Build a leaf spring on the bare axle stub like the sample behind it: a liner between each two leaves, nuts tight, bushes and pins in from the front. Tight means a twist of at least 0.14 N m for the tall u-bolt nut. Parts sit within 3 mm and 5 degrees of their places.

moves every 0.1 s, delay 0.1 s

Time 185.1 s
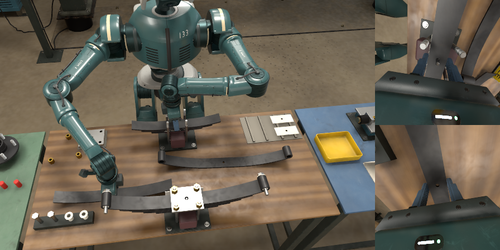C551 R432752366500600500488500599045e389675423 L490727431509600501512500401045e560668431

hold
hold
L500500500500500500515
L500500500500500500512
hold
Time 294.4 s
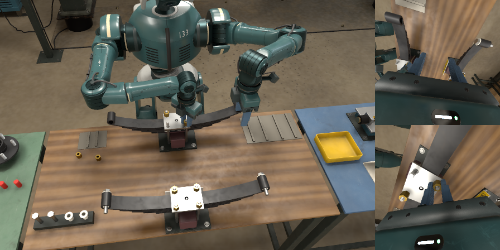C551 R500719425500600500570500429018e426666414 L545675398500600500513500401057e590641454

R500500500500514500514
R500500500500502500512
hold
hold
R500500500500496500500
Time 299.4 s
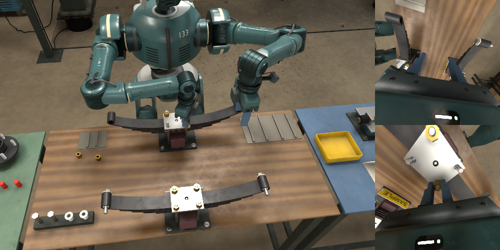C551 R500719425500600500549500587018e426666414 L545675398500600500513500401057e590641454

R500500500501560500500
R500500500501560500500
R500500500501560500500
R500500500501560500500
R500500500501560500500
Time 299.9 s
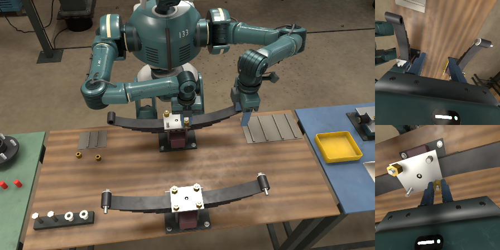C551 R500719425500600500600500497018e426666414 L545675398500600500513500401057e590641454

R500500500501560500500
R500500500501561500500
R500500500501557500500
R500500500501536500500
R500500500501514500515
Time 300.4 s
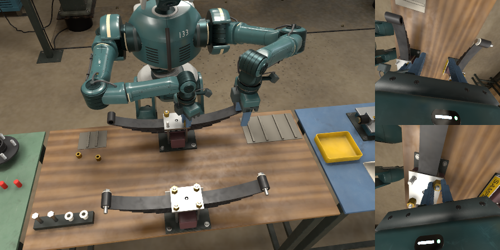C551 R500719425500600500548500412018e426666414 L545675398500600500513500401057e590641454

R500500500501502500512
hold
R500500500500500500500
R500500500500496500500
R500499500500476500500
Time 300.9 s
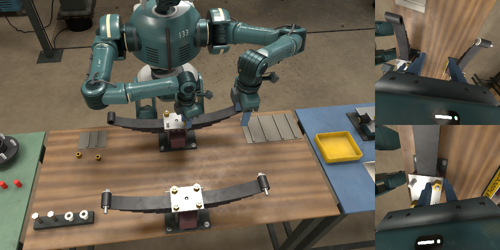C551 R500719425500600500544500410030e426666414 L545675398500600500513500401057e590641454

R500499500500454500500
R500499500500442500500
R500500500500440500500
R500500500500440499500
R500500500500440499500
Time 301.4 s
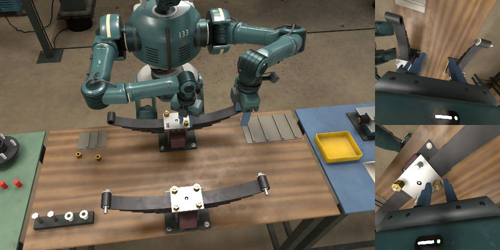C551 R500719425500600500597500476030e426666414 L545675398500600500513500401057e590641454

R500500500500440500500
R500500500500440500500
R500500500500440500500
R500500500500439499500
R500500500500439499500
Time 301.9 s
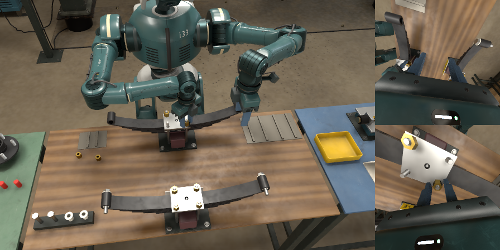C551 R500719425500600500566500575030e426666414 L545675398500600500513500401057e590641454

R500500500500440500500
R500500500500440500500
R500500500500440500500
R500500500500440499500
R500500500500440499500
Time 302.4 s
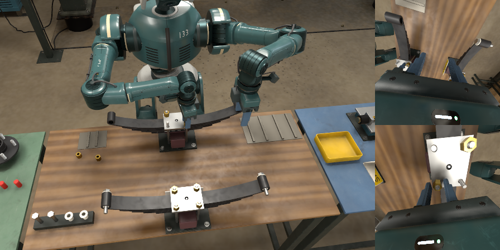C551 R500719425500600500464500593030e426666414 L545675398500600500513500401057e590641454

R500500500500440500500
R500500500500440500500
R500500500500440500500
R500500500500440500500
R500500500500440500500
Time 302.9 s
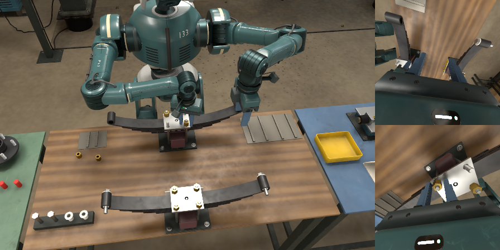C551 R500719425500600500401500511030e426666414 L545675398500600500513500401057e590641454

R500500500500440500500
R500500500500440500500
R500500500500444500470
R500500500500464500500
R500500500500486500500
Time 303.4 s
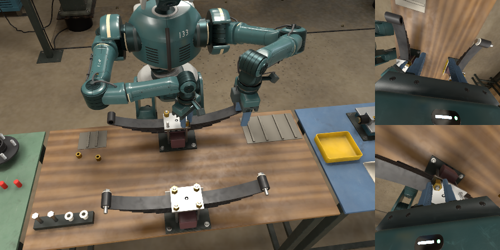C551 R500719425500600500440500420022e426666414 L545675398500600500513500401057e590641454

hold
hold
hold
R500500500500524500500
R500500500500548500500
R500500500500559500500
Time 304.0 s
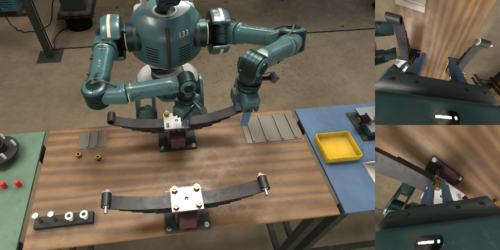C551 R500719425500600500434500424018e426666414 L545675398500600500513500401057e590641454

R500500500500560500500
R500500500500560500500
R500500500500560500500e501497500
R500499500500560500500
R500499500500560500500
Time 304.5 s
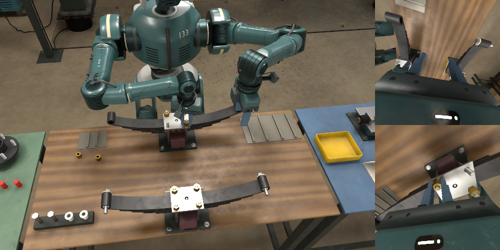C551 R500719425500600500402500522018e426666414 L545676398500600500513500401057e590641454

R500499500500560500500
R500499500500560500500
R500499500500560500500
R500499500500560501500
R500499500501560500500
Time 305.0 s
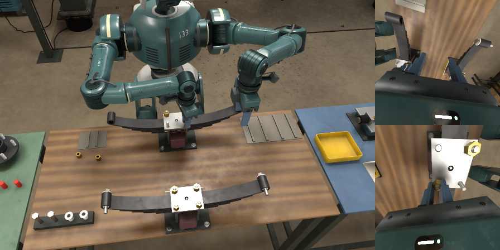C551 R500719425500600500474500597018e426666414 L545675398500600500513500401057e590641454

R500499500501560500500
R500499500500560500500
R500499500500560500500
R500499500501559500500
R500499500501556500500
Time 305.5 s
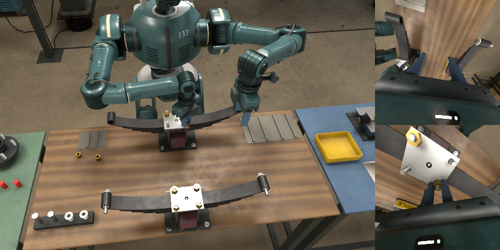C551 R500719425500600500573500568018e426666414 L545675398500600500513500401057e590641454

R500499500501536500500
R500499500501514500500
hold
hold
hold
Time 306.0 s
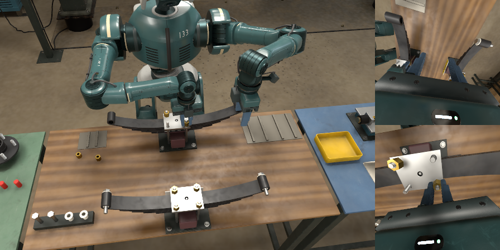C551 R500719425500600500598500521018e426666414 L545676398500600500513500401057e590641454

hold
R500498500
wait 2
R500498500500511500500
R500498500500521500500
R500498500500526500500
R500498500500525500500
R500498500500516500500
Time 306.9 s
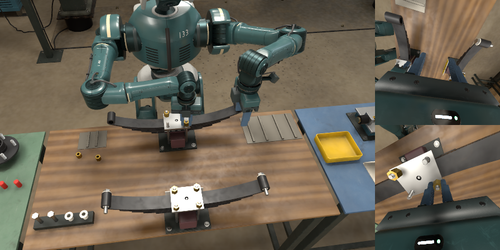C551 R500719425500600500600500492018e426666414 L545676398500600500513500401057e590641454

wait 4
R500497500
hold
hold
R500497500500511500500
R500497500501521500500
R500497500501526500500
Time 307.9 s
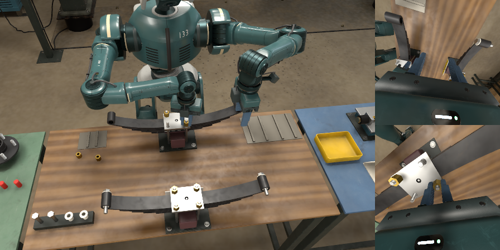C551 R500719425500600500597500477018e426666414 L545676398500600500513500401057e590641454

R500497500500525500500
R500497500500516500500
hold
hold
R500497500500514500500
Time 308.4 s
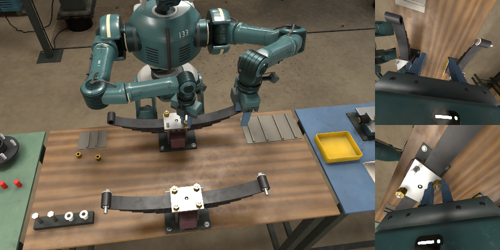C551 R500719425500600500585500447018e426666414 L545676398500600500513500401057e590641454

R500497500500529500500
R500497500500536500500
R500497500500533500500
R500497500500521500500
hold
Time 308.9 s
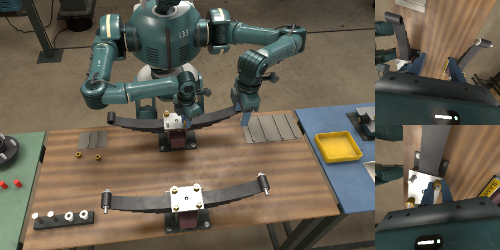C551 R500719425500600500553500415018e426666414 L545676398500600500513500401057e590641454

hold
hold
R500497500500500500514
R500497500500500500512
hold
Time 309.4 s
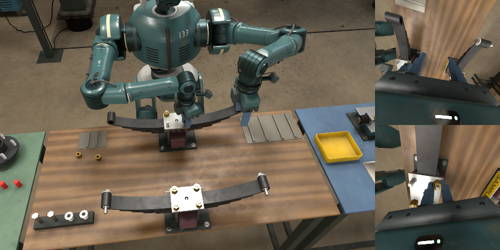C551 R500719425501600499547499412022e426666414 L545676398500600500513500401057e590641454

hold
R500500500501488501500
R500500500501465500500
R500500500500449500500
R500500500500443500500
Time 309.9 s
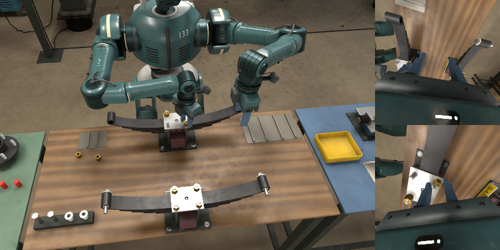C551 R500718425500600500573500431030e426665414 L545676398500600500513500401057e590641454

R500500500500442500500
R500500500500442499500
R500500500500443499500
R500500500500443500500
R500500500500442500500
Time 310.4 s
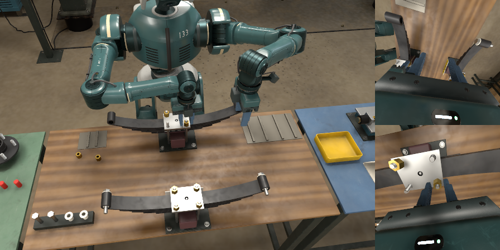C551 R500718425500600500596500528030e426666414 L545676398500600500513500401057e590641454

R500500500500442499500
R500500500500455499470
R500500500500477500500
hold
hold
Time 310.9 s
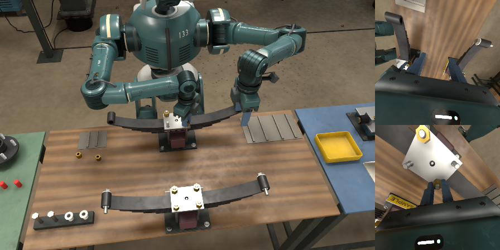C551 R500718425500600500553500585019e426666414 L545675398500600500513500401057e590641454

hold
hold
R500500500500508500500
R500500500500522500500
R500500500500532500500
R500500500500535500500
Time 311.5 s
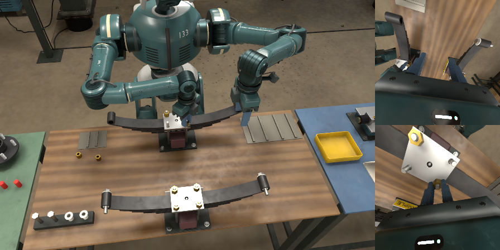C551 R500718425500600500569500573018e426666414 L545676398500600500513500401057e590641454

R500500500500528500500
R500499500500514500500
R500499500500504500500
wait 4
R500500500
hold
R500501500
hold
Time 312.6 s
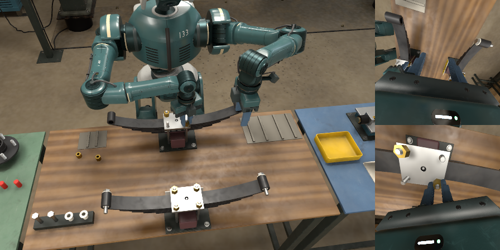C551 R500718425500600500588500548018e426666414 L545675398500600500513500401057e590641454

hold
R500501500500515500500
R500501500500530500500
R500501500500538500500
R500500500500536500500
R500500500500523500500
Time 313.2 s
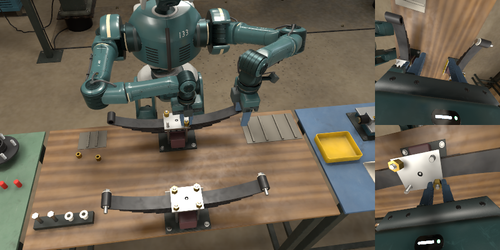C551 R500718425500600500599500511021e426666414 L545676398500600500513500401057e590641454

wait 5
R500501500
hold
hold
R500501500500501500515
R500501500500501500509
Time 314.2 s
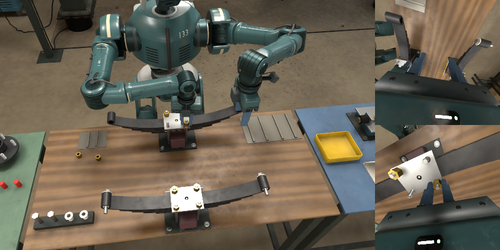C551 R500718425500600500600500497021e426666414 L545675398500600500513500401057e590641454

hold
hold
R500492500
R500479500500499500500
R495465499500497500500
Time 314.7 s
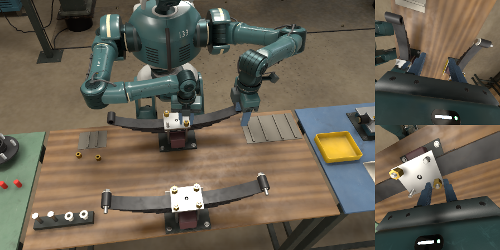C551 R500716425500600500600500497030e426666414 L545676398500600500513500401057e590641454

R487455498500495500500
R474456496500493500500
R460467494500491500500
R450482491500491501500e450486507
R445493490500491501500e444486512
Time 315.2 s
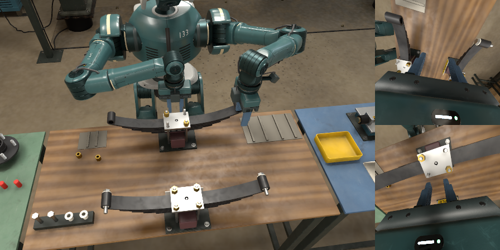C551 R487697423501600499600499508030e416656415 L545676398500600500513500401057e590641454

R443499491501491500500e443496516
R443502491501492500500e444507519
R443503490500492501505e445509523
R443503490500491501500
R443502491500491501500
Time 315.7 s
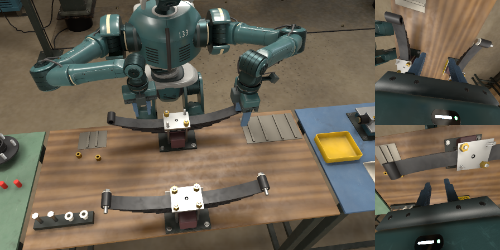C551 R457697419500600500597500524035e387655424 L545676398500600500513500401057e590641454

R443503491500491501497
R443503490500492500500
R443502490500492500500
R443502491500491501500
R444502491500491501500
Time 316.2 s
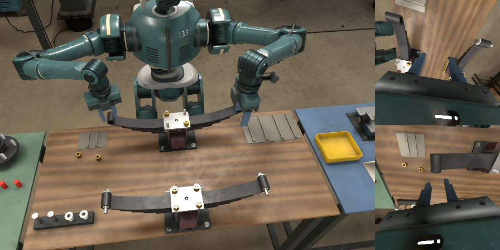C551 R427698414500600500592500539032e363661443 L545675398500600500513500401057e590641454

R444506490500491500500
R445512491500491500500
R449520491500491501500
R455531492500491501500
R465541494500493500500
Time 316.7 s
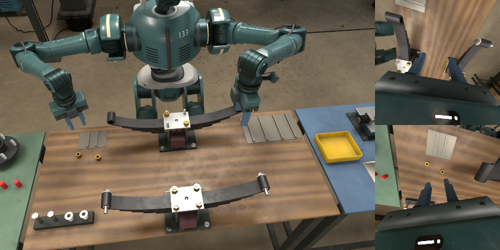C551 R399705410500600500585500553032e351664463 L545675398500600500513500401057e590641454

R475549496499494500500
R485554497
R494556498
R499549499
R500538500
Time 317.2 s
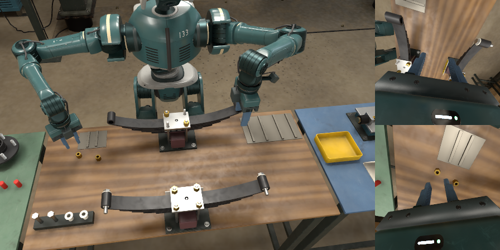C551 R389732408500600500581500559032e349667471 L545675398500600500513500401057e590641454

R500524500
R500511500500500500500
hold
hold
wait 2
R500502501500496500500
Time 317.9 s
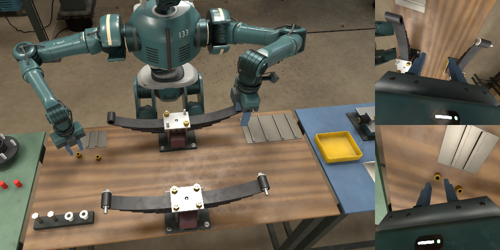C551 R389740408500600500581500559032e349669469 L545675398500600500513500401057e590641454

R500505501500492500500
R499508502500488500500
R499509501500486500500
R499511502500487500500
R499512501500490500500
